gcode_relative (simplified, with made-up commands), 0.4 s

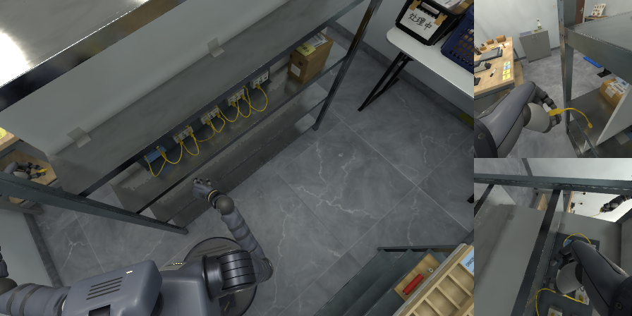R 459 -129 960, 82 -7 -58, 9 100 0, 14, tips 15 26 125, 15 67 125, 6 44 74, -10 40 66, -21 39 60. L 591 468 1173, 17 -44 -88, -93 -36 0, 2, tips 17 -35 124, 16 -60 125, 7 -45 63, -10 -43 56, -22 -42 51. Base. Camera 111 -299 2026, 37 -1 -93, -22 -97 -8

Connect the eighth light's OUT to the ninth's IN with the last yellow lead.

T2 G91 G1 X0.4 Y0.0 Z-0.2 A0.0 B0.0 C0.5 S0.0
M100 (base) -18.6 0.0 0.0
